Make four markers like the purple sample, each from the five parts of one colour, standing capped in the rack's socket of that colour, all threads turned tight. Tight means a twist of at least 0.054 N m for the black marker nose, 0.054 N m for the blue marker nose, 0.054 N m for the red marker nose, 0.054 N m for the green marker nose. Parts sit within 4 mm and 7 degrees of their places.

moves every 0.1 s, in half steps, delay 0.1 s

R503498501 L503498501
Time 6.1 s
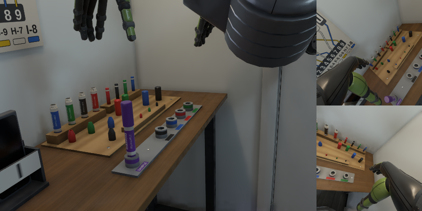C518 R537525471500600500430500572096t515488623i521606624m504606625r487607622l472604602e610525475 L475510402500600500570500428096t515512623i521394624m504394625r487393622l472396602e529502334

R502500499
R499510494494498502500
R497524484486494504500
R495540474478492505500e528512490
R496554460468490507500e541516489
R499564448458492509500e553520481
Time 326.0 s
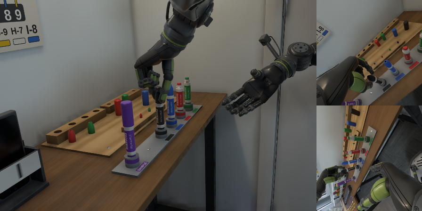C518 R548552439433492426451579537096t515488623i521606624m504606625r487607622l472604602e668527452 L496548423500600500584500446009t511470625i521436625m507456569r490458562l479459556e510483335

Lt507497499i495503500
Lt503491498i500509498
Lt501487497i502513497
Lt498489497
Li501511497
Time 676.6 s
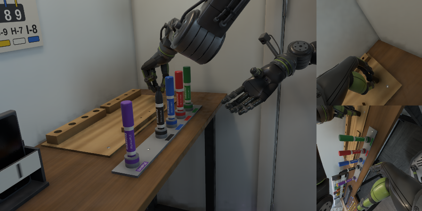C518 R548551439433492426451579537096t515488623i521606624m504606625r487607622l472604602e668527452 L495564502500600500577500436014t515469624i524440625m506440625r490457556l478458551e518514409

L502468499
L502456499
L501450497
L502454499
L500462500500498500500
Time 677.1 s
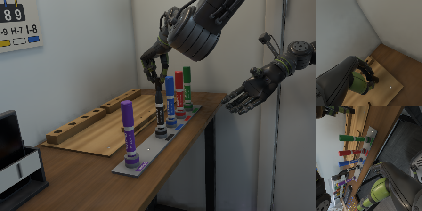C518 R548551439433492426451579537096t515488623i521606624m504606625r487607622l472604602e668527452 L495555502500600501577500436014t515469624i524440625m506440625r490457556l478458551e516512409

L499462498
L500462496
L501462487498498501500
L502464475
L502468464500498500500
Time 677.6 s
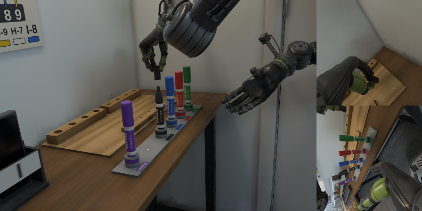C518 R548551439433492426451579537096t515488623i521606624m504606625r487607622l472604602e668527452 L494544500500600500578500438014t515469624i524440625m506440625r490457556l478458551e514510409

L502474455
L502480449499498498500
L502484445e485500454
L504482444500498500500e486498452
L506482443
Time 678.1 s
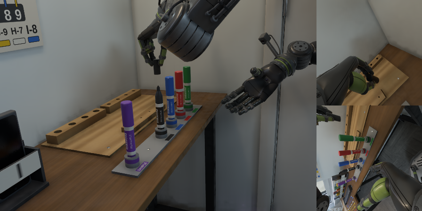C518 R548551439433492426451579537096t515488623i521606624m504606625r487607622l472604602e668527452 L495539489500600500579500439014t515469624i524440625m506441625r490457556l478458551e511511400

L504482439498498501500
L503482436497496499500
L501480436
L502480438500498500500
L502480438
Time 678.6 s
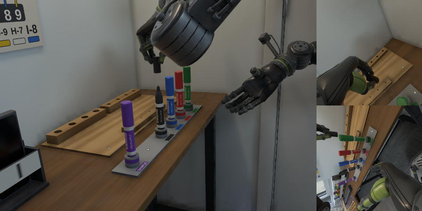C518 R548551439433492426451579537096t515488623i521606624m504606625r487607622l472604602e668527452 L495533470500600500581500441014t515469624i524440625m506441625r490457556l478458551e508510382

L502480438500498500500
L503480437497496499500
L504480439
L502482440500498500500
L502484440500498500500e496470434
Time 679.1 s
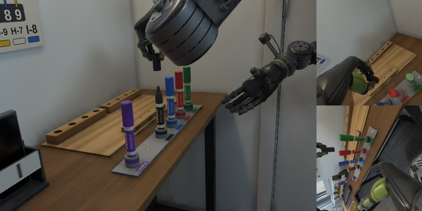C518 R548551439433492426451579537096t515488623i521606624m504606625r487607622l472604602e668527452 L495528453500600500582500443014t515469624i524440625m506441625r490457556l478458551e507506366

L504488439t500483495
L503492442500498500500
L503496446500496500500
L504498448
L503500453
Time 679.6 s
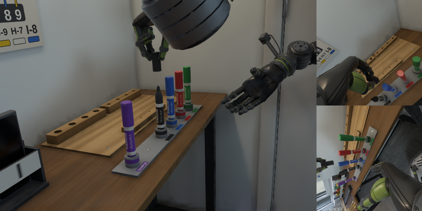C518 R548551439433492426451579537096t515488623i521606624m504606625r487607622l472604602e668527452 L495526438500600500583500445014t515469624i524440625m506440625r490457556l478458551e508498351

L503500457498498501500
L502502460
L502506460499498498500
L501512467
L500516476
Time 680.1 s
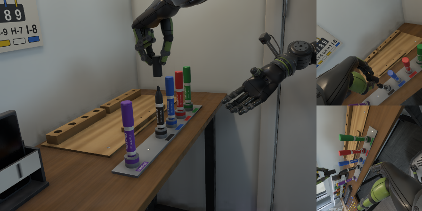C518 R548551439433492426451579537096t515488623i521606624m504606625r487607622l472604602e668527452 L496527426500600500584500446014t515469624i524440625m506440625r490457556l478458551e510484336

L501512487
hold
hold
hold
hold
hold
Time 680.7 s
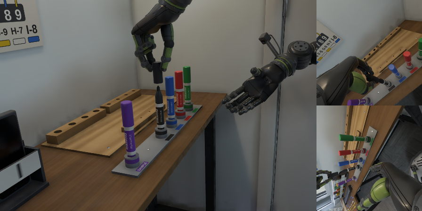C518 R548551439433493426451579537096t515488623i521606624m504606625r487607622l472604602e668527452 L496530422501600500584499446014t515469624i524440625m506440625r490457556l478458551e510479332

hold
L502502504
L500504504
L500504504
L500504504
L500506504i499508498m500510496
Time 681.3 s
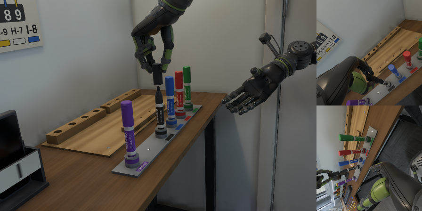C518 R548551439433492426451579537096t515488623i521606624m504606625r487607622l472604602e668527452 L496531423501600500584499446014t515469624i524440625m506440625r490457556l478458551e511480333

L500506504
L500506504
L499508503
L501508502
L503510503
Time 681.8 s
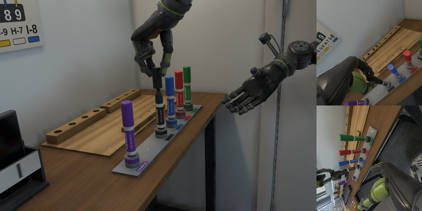C518 R548551439433492426451579537096t515488623i521606624m504606625r487607622l472604602e668527452 L495534423501600500584499447014t515469624i524441626m506441626r490457556l478458551e512483333

L503510503
L503510501
L503510501
L501510502
L498508501
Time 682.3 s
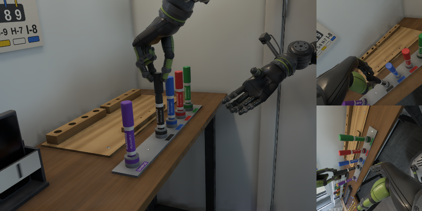C518 R548551439433492426451579537096t515488623i521606624m504606625r487607622l472604602e668527452 L496537423501600500584499446014t515469624i524441626m506441626r490457556l478458551e513485333

L500508500
L501508502
L503510503
L503508503
L501506502
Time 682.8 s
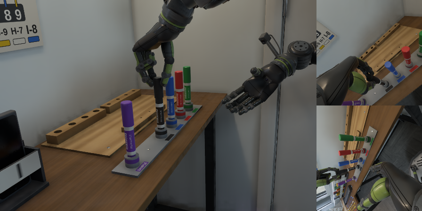C518 R548551439433492426451579537096t515488623i521606624m504606625r487607622l472604602e668527452 L496539423501600500584499447014t515469624i524441626m506441626r490457556l478458551e514486333

L501506502
L501506502
L501506502
L503504501
L502504499
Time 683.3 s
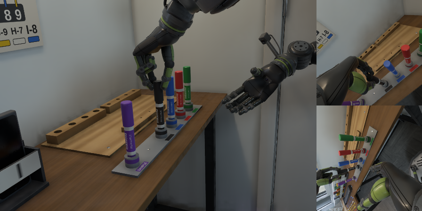C518 R548551439433492426451579537096t515488623i521606624m504606625r487607622l472604602e668527452 L496541423501600500584499447014t515469624i524441626m506441626r490457556l478458551e515488333

L500504500
L499504503
L502504504
hold
hold
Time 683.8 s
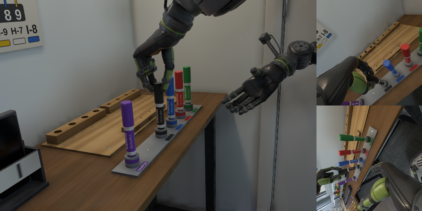C518 R548551439433492426451579537096t515488623i521606624m504606625r487607622l472604602e668527452 L496543423500600500584500446014t514469624i524441626m506441626r490457556l478458551e515488333

L500502500
hold
L501502502
L503504501
hold
hold
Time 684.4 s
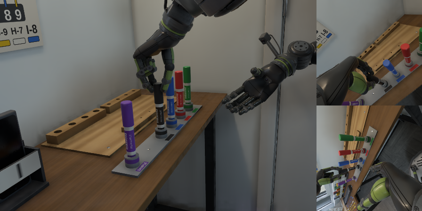C518 R548551439433492426451579537096t515488623i521606624m504606625r487607622l472604602e668527452 L496543423500600500584500446014t514469624i524441625m506441625r490457556l478458551e515489333

L500504500
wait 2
L501502502
L503500501t502483495i498508497m500510495
L503498501
hold
L501496502
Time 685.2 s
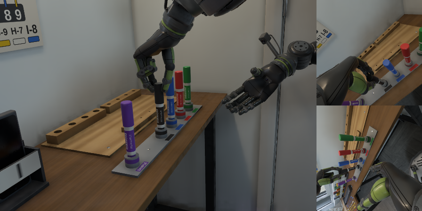C518 R548551439433492426451579537096t515488623i521606624m504606625r487607622l472604602e668527452 L496543423501600500584499447014t515470624i524441625m506441625r490457556l478458551e515488333

Le494494501
L501496502
hold
hold
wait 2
L502498504
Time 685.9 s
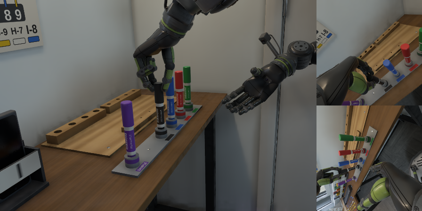C518 R548551439433492426451579537096t515488623i521606624m504606625r487607622l472604602e668527452 L496542423501600500584499446014t515470625i524441625m506441625r490457556l478458551e514488333

hold
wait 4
L501500502
L501502502
L501502502
L501502502
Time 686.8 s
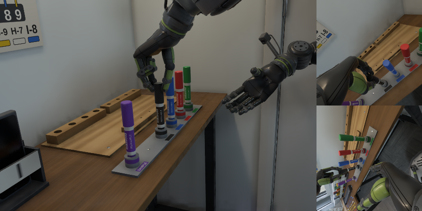C518 R548551439433492426451579537096t515488623i521606624m504606625r487607622l472604602e668527452 L496543423501600500584499447014t515470625i524441625m506441625r490457556l478458551e515488334

hold
L501498502
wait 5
Lt500485495i498506498m500507496
Lt500494498i499503499m500503498
Lt500501500i500499500m500499500
Lt500503500i501497500m500497500
Lt500504500i500495500m500496500
Lt500513500i501485500m500484500r500502504l500500502
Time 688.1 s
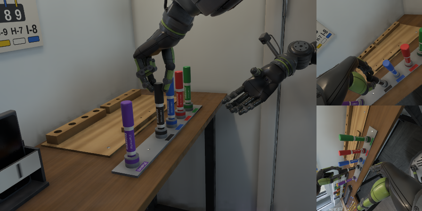C518 R548551439433492426451579537096t515488623i521606624m504606625r487607622l472604602e668527452 L496543424501600500584499447020t515473624i524438625m506438625r490457556l478458551e515488334

Lt500514500i500483500m500482500r500501503l500501503
Lt500510500m500486500r500502507l501502506
Lr500500504
Lr500500504l500500503
Lr500500502l500500502
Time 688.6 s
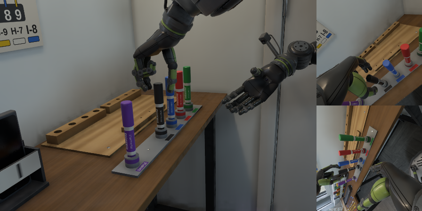C518 R548551439433492426451579537096t515488623i521606624m504606625r487607622l472604602e668527452 L496543424501600500584499447051t515486624i524421625m507420625r490459563l479460557e515488334

Lr500500502l500500502
hold
Lr500501501
Lr500501501l500501501
hold
Lr500500501
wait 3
L501496502
hold
hold
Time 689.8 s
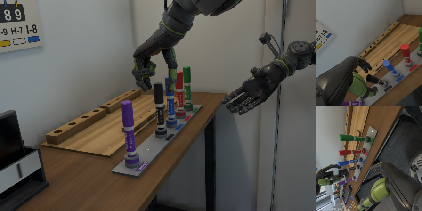C518 R548551439433492426451579537096t515488623i521606624m504606625r487607622l472604602e668527452 L496542424501600500584499447051t515486624i524421625m507420625r490460566l478461560e514488334

hold
L501492502t500509500i500490500m500491500
L503482501t500515500i500485500m500485500
L503472501
L501466502
L498462501500502500500
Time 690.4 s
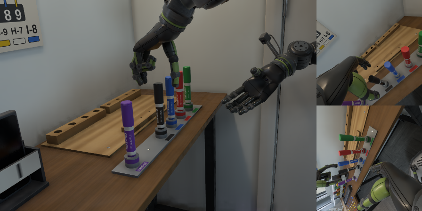C518 R548551439433492426451579537096t515488623i521606624m504606625r487607622l472604602e668527452 L496538423500600500584499447078t515500625i524406625m507406625r490460566l478461560e513486333

L498462501500504500500
L495460498500506500500
L493454494500508500500
L488456488500508500500e488428483
L485460485500508500500e509458476
